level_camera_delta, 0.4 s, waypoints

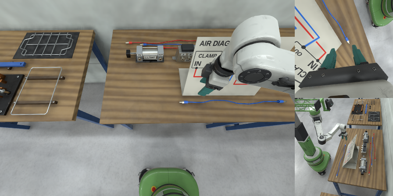R 236 399 205, 0 100 0, -32 0 -95, 51. Base. Head 0 69. Camera 1437, 0 93 36, 100 0 0

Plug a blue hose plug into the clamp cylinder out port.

R475546487500464500494 B500500500
